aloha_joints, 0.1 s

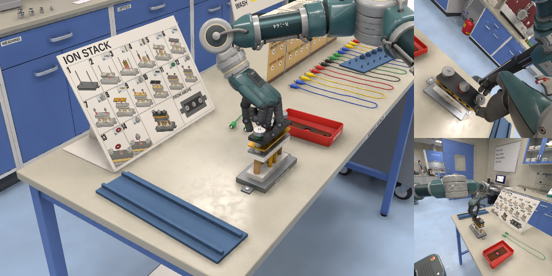R joints 110 55 -118 85 -60 112 30, 455 -323 144, 2 1 -100, -100 3 -2, 30, tips 15 24 124, 24 69 126, 7 69 126, -10 41 65, -21 39 59. Torso joints 676. Base. Camera 167 528 636, 38 -78 -50, -90 -44 0
[1.928, 0.956, -2.052, 1.485, -1.045, 1.956, 0.520, 0.32, 0.015, 0.024, 0.124, 0.024, 0.069, 0.126, 0.007, 0.069, 0.126, -0.010, 0.041, 0.065, -0.021, 0.039, 0.059, 0.676, 0.000, 0.000, 0.000]

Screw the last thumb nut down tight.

[1.961, 0.926, -2.077, 1.631, -1.275, 2.001, 0.129, 0.32, 0.015, 0.023, 0.125, 0.024, 0.070, 0.126, 0.007, 0.069, 0.126, -0.010, 0.040, 0.066, -0.021, 0.039, 0.059, 0.676, 0.000, 0.000, 0.000]
